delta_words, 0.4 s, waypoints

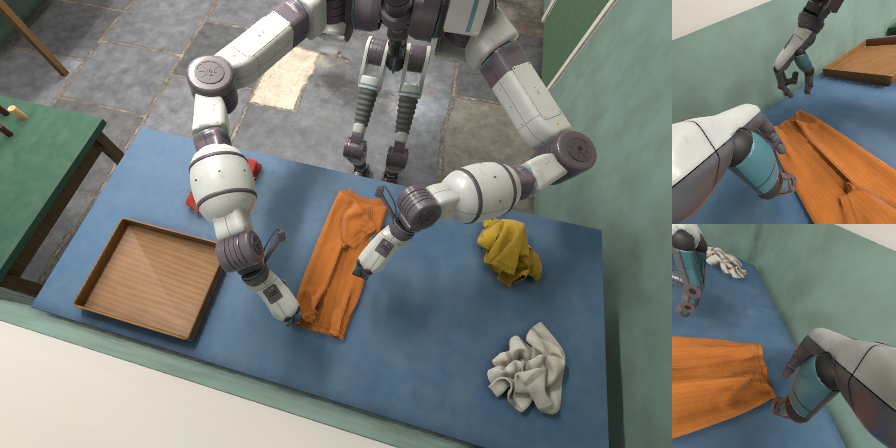R -146 943 160, 1 100 -2, 55 -2 -84, 21, tips 22 29 153, 23 86 155, 9 54 92. L 62 935 282, -18 98 5, 54 5 84, 22, tips 22 -28 153, 22 -88 154, 8 -55 92. Base. Camera 1053, -2 92 40, 100 2 0

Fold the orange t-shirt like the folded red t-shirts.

R right 3 down 9 near 1 tipaway 2 cw 14 tipright 6 close 3t500503500i500496500m500500500 L left 30 down 15 near 71 tipaway 2 cw 2 tipleft 1 close 3t500497500i500502501m500500500 B500500500
